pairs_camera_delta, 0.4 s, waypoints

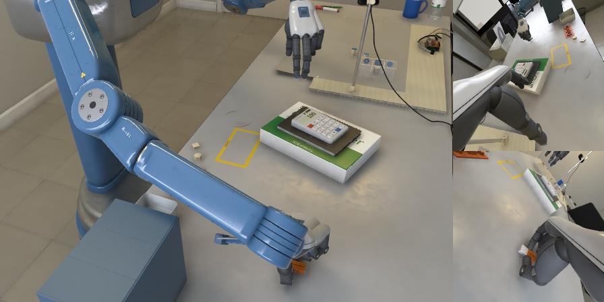R 151 262 917, 16 80 58, 36 -60 71, 7, tips 25 45 154, 26 84 157, 9 62 98, -14 57 88, -30 56 79. L 233 -305 1384, 1 78 62, -12 -62 78, 136, tips 21 16 175, 34 -149 177, 9 -149 178, -14 -57 93, -31 -56 84. Camera 1529, -1 -78 -62

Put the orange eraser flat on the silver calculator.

R: position x=-1 y=-9 z=-7 grip=-7 thumb thumb_x=+1 thumb_y=+3 thumb_z=-1 index index_x=+0 index_y=-3 index_z=-1 middle middle_x=+0 middle_y=+0 middle_z=-5 ring ring_x=+0 ring_y=+1 ring_z=-5 little little_x=+0 little_y=+2 little_z=-4 | L: position x=+0 y=+0 z=+0 thumb thumb_x=+0 thumb_y=+0 thumb_z=+0 index index_x=+0 index_y=+0 index_z=+0 middle middle_x=+0 middle_y=+0 middle_z=+0 little little_x=+0 little_y=+0 little_z=+0
